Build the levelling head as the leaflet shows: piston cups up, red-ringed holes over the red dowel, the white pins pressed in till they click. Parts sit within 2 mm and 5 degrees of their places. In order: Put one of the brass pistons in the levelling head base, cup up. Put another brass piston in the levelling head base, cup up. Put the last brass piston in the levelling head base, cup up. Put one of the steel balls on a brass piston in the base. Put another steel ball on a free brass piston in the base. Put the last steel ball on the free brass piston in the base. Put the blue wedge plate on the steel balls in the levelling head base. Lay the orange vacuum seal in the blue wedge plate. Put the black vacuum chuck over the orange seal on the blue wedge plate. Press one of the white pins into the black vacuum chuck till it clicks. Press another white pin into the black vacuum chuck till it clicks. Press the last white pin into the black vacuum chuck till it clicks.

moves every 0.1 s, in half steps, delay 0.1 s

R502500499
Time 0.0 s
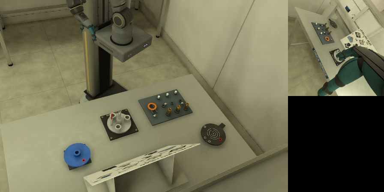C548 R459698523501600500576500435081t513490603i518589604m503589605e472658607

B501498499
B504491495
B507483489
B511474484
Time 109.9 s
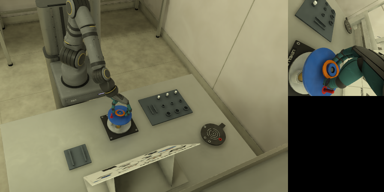C548 R506744440493597475600505492046t512510604i520568605m505568605e453653507

Rt500499500i499500500m500495500
Rt500503500i500499500m500499500
Rm500501500
Ri500499500
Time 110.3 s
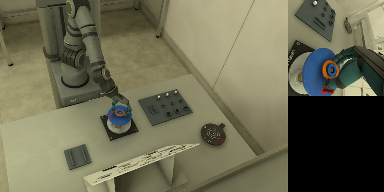C548 R506744440493597475600505493045t512509604i520567605m505566606e453653507

R499496498
R499488498
R498478497502500499500
R496476495512508496500
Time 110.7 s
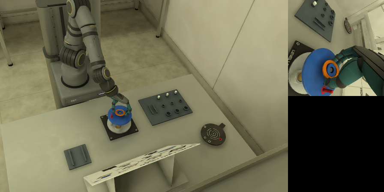C548 R506742440493597476600505493044t512510604i520568605m505567606e453653509

R496482495524514491500
R496490495531520488500
R496496495531522488500
R498502497525520490500
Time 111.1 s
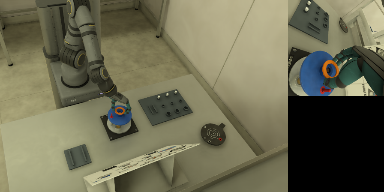C548 R506740440497599490599502484044t512510604i520568605m505567606e453653508

R499508496519514492500
hold
hold
hold
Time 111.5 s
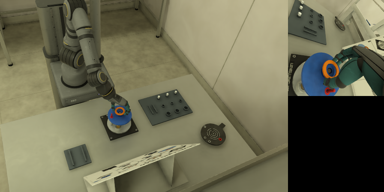C548 R506741440500600500597500477044t512510604i520568605m505567606e451652502

hold
R499504498t501504500i500498500m500498499
R500506497t501505500
R502508499i499497500m500497500
R502508499
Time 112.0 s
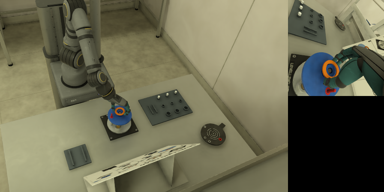C548 R506742440500600500597500477044t513511605i520568605m505567605e450652501

R501508502
Rm500498499
R497502500
R496502498
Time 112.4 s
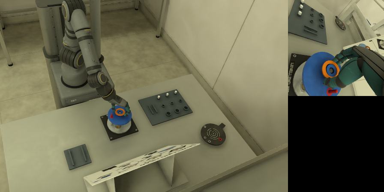C548 R506743441501600500597500476043t513511605i519567606m505566605e450652500

R498502494
R499502493
R502502496
R504502499
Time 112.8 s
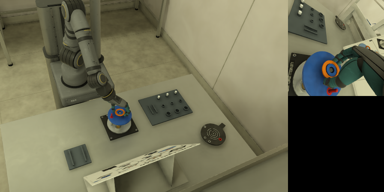C548 R506743440501600500597500476043t513511605i520567606m505567605e449652499

R502502503
R500502503
R498506501
R499508498
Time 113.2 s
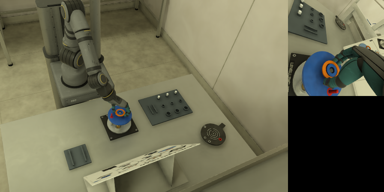C548 R506744440500600500597500476043t513511605i519567606m505567605e449652499

R499510498
R499508498
R499506498
hold
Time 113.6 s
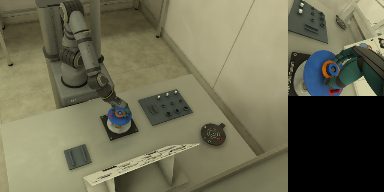C548 R506745440501600500597500477043t513511605i519567606m505567605e448652497

hold
hold
Rt500504499m500499500
Rt500501500i500499500
Rt500499500i500501500m500501500
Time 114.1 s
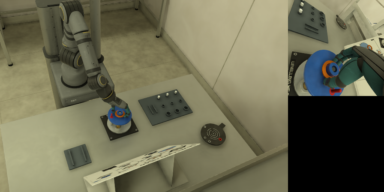C548 R506746440501600500597500477044t513511604i519567606m505567605e448652497

Rt500499500i500502500
Rt500498500i500502500m500502500
Rt500497500i500503500m500503500
Rt500495500i500505500m500505500
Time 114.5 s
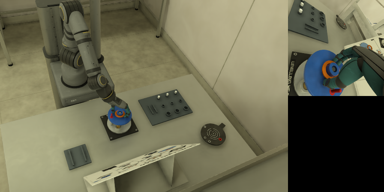C548 R506746440501600500597500477047t512509604i520569606m505568605e448652497

Rt500496500m500505500
hold
hold
R499496498
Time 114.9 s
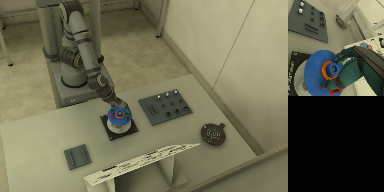C548 R506746440501600500597500477056t512505605i520573606m505573605e448652497

R500486500
R505474496
R518460484500504500500
R534452466501510502500
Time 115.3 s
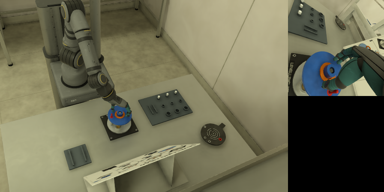C548 R507742440500600500597500476056t512505605i520574606m505573605e449652499

R554450450501520502500
R573452435500530500500
R589452425500538497500
R597456419500540497500
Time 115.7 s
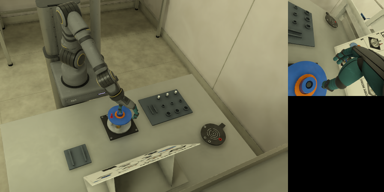C548 R517734431499600501593501464056t512505605i520574606m505573605e446653492

R592470423499534498500
R578484431497526500500
R548494454497516500500
R521498478
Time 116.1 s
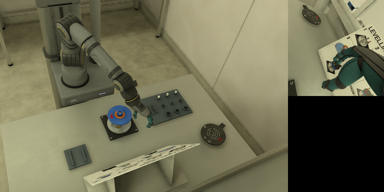C548 R532729418500600501585501447056t512505605i520574606m505573605e450657476

hold
R499498498
hold
hold
R499500498 B500507500
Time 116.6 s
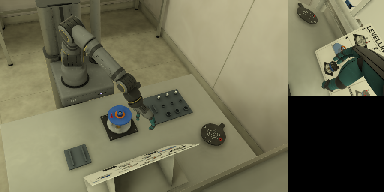C548 R534729417500600501583500445056t512505605i520574606m505573605e452659474

B500518501
B499531501
B499542502
B499552502
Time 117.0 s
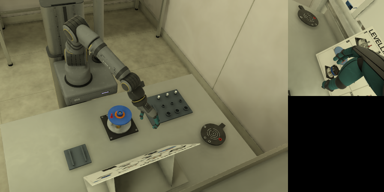C548 R540729420501600501584500445056t512505605i520574606m505573605e458659477

B499559502
B499563502
B499564503
B499562503
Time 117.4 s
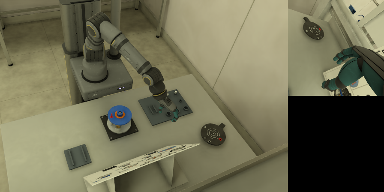C548 R566729433500600501584500446056t512505605i520574606m505573605e487659491

B499557502
B499549501
B499540501
B500528501
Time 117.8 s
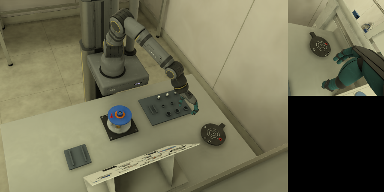C548 R586729443500600500584500446056t512505605i520574606m505573605e503659499

B500515501
hold
hold
hold
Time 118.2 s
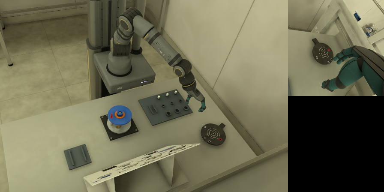C548 R593729446500600500584500446056t512505605i520574606m505573605e510659503

hold
R522500503500502500500
R545502503500506500500
R573522506500512500500
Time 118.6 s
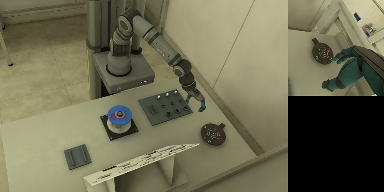C548 R595729447500600501584500446056t512505605i520574606m505573605e512659502

R590542508500520500500
R597558507500524500500
R599564509499528498500
R595566511499528498500
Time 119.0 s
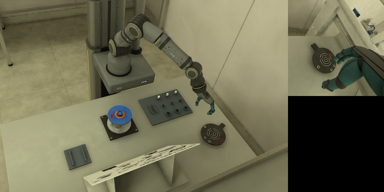C548 R609735448500600501578501438056t512505605i520574606m505573605e522664499

R595564514497530500500
R592562514497528500500
R587560513497524500500
R571552510499518498500
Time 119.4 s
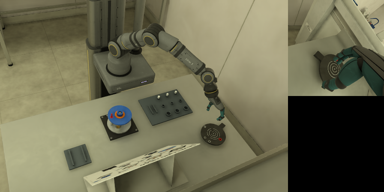C548 R628748450500600501565501424056t512505605i520574606m505573605e544679500

R556544507499512498500
R537534504499508498500
R520526502
R508516501
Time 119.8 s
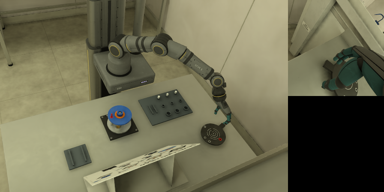C548 R638756452500600501559501419056t512505605i520574606m505573605e551689501

hold
hold
hold
hold
Ri500501500m500499500
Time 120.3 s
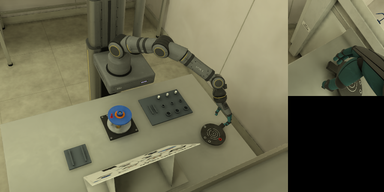C548 R639757452500600500559500419056t512505605i520574606m505573605e552690501

Rt501497500i499505500m499490498
Rt500491500i496510500m499473484
Rt501487499i495513498m499467469
Rt500488499i494510498m500474464
hold
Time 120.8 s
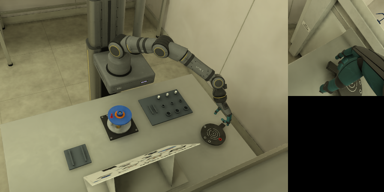C548 R639757452500600500559500419057t513495604i516585605m504543584e552690501

Rm501496486
Rm501499494
Rt500499500
hold
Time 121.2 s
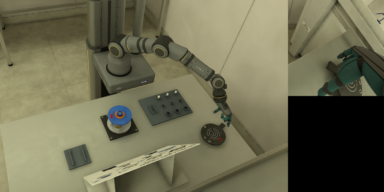C548 R639757452500600500559500419060t513490603i513589604m505536563e552690501

Rm500500499
R497506500
R496522501
R496534501
R497538500
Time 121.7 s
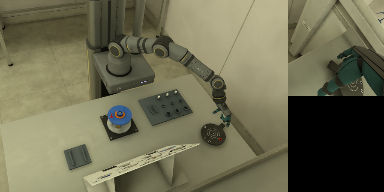C548 R638760452500600500559500419061t513489603i513589604m505536562e552690501

R496530501
R491516505
R488504517500510497500
R485500532501524494500
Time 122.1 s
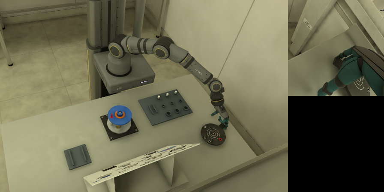C548 R638764453500600500558500419061t513489603i513589604m505536562e553691501

R481502543501534492500
R476500544501540489500
R470498539500542487500
R469498535500544487500i501500500
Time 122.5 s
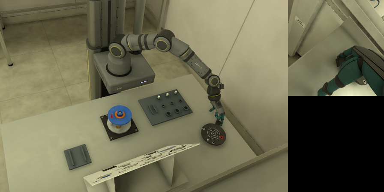C548 R635765460506600500540498409061t513489603i513589604m505536562e553686509

R465498527501544489500
R462498520501544489500e498482530
R461500513501542489500
R459500507500542490500i499500500
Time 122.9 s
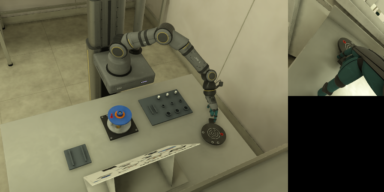C548 R628764465515599498511496401061t513489603i514589604m505536562e553681517

R462500500501542489500
R461498493501544489500
R462498484501544489500
R464498477501542489500
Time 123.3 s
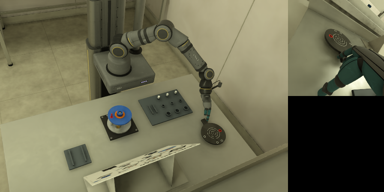C548 R623764464520598494487497401061t513489603i513589604m505536562e553680520

R468498469500542490500
R472498461501542489500
R477492462501536492500
R484478470499522493500
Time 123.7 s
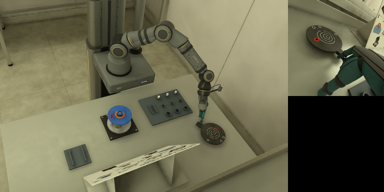C548 R617764458525596488459499409061t513489603i513589604m505536562e553681519

R480470468497508492500
R467466452493500488500
R459472438493500485500
R461480437493500485500
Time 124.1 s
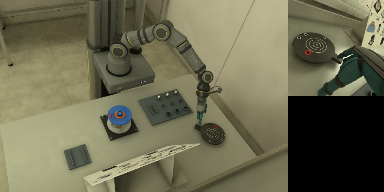C548 R612759450531594484456499410061t513489603i513589604m505536562e550677518

R474492447494500489500
R485504461
R493510475
R496508485
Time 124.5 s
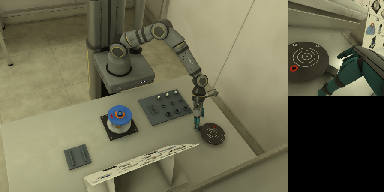C548 R609758443535592482456499410061t513489603i513589604m505536562e549676516

hold
hold
hold
R500504497t500503501i500493502
R501508494502498499500t500508501i500487501
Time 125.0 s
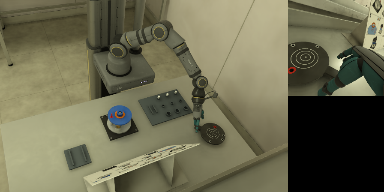C548 R609759441535592482456499410061t513489603i513589604m505536562e549677515

R500516490502488499500t500511501i500485501
R499524486500480500500t500512501i500488500
R500528487500480500500t500512500i500489500
R505528491t500512500i500495500
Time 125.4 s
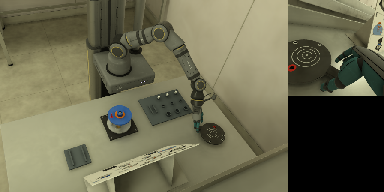C548 R609762440536592485463499407041t513501605i513572605m505536562e550678514

R509524493t500510500i500495500
R509520493t500503500i500495500
Rt501513498i502483497m500500498
Rt500502500i500499500m500501500
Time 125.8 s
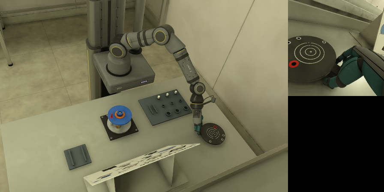C548 R611766439537592486466500406028t513511605i513565605m505536562e551680513

R500506497t500508499i500496499m500500499
Rt499499500i499509501m500500501
Rt499498500i499507500m500500501
R499506498t499501501i499500501
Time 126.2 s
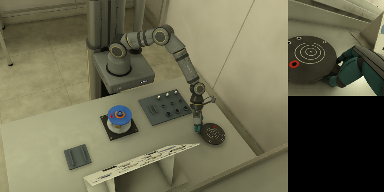C548 R611766439537592487466500406023t513514604i513563605m505537562e551681512

Rt500505500i500497500
R496508498
R497508500500500500500t500506500i500495500
R496508498499500498500i500496500
R496504498497500492500i500496500
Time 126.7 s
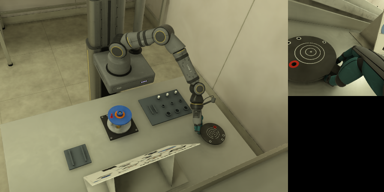C548 R611766439538592486466500406020t514516605i513561605m505537562e551681513

R497502500495500484500t499505500i500495500
R497496500491500476500t499506500i500495500
R496490501490500475500i500495500
R497488502494500482500t499501500i500495500
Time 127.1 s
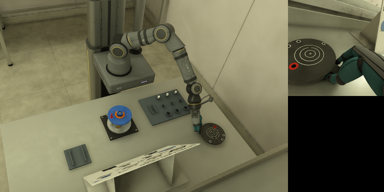C548 R611766439549586482467499406014t513521605i513557606m505537562e553681519

Ri500494500
Rt500505499i500496499
Rt501513497i502490497m500500498
R499498498t502519494i503485494m500500497
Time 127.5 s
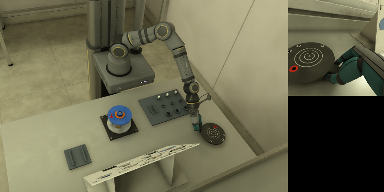C548 R611765439552584481466500406012t513521605i512554606m505537562e553681521

Rt501516495i502487495
R499488498t501514496i502489496m500500497e498488497
R499470498e499472498
R498452497i502488496m500500497e497454500
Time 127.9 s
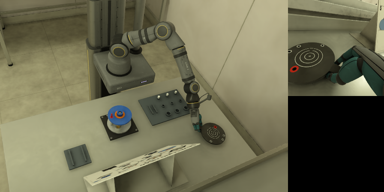C548 R611764439551584481466500406010t513523604i513554605m505537558e553680521

R497442500t502516495i502486495e497446500
R497440500t503518495i503484495m500500498e497446500
R497448500499500498500t503519494i503483494m500500498e500450503
R499464498m500500498e505466503
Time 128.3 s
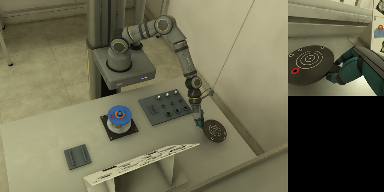C548 R611753439551584481466499406011t513522605i513554605m505538555e552669520

Rt502519494i503484494m500500498
hold
hold
hold
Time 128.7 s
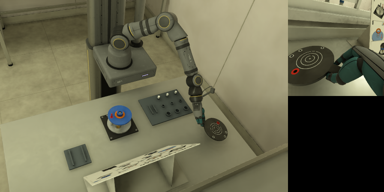C548 R611752439551584481466499406011t513522605i513553605m505538553e553667520

hold
R497482502500492497500
R495468504500482497500
R491456505500470497500
R488454507502462496500
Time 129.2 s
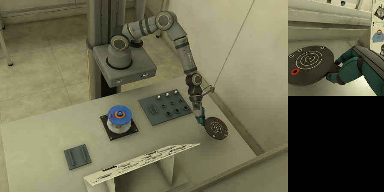C548 R611749439553583484471500404011t513522605i513553605m505538553e552665521

R487456506502458496500
R487460506503456498500
R485464504503456498500
R485466507503456498500
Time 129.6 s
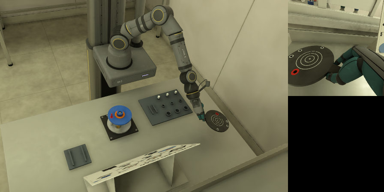C548 R609741441556583500498501400011t513522605i513553605m505538553e542656516

R483468508502454496500e433468444
R482472509502454496500e440476450
R479476509505454496500e454486465
R476482511505454496500
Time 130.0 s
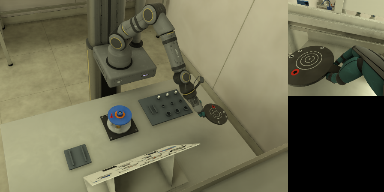C548 R606737443554582516526502403011t512522605i513553605m505538553e532651508

R475488510506456498500
R475488507503456498500
R477488506503456498500
R478488507505454496500
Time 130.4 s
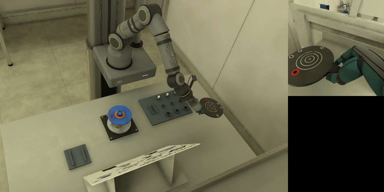C548 R601734446548582532552504414011t512522605i513553605m505538553e530652505

R476490509505454496500
R476490509505456496500t504519494i502485495m500500499
R476488509503456498500
R477490510503456498500
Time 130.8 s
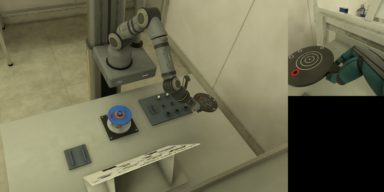C548 R598733448539581545571504430011t513522605i513553605m505538553e529653501

R477490510503454498500
R477492510505456496500
R479492509505456496500
R478492507506456498500
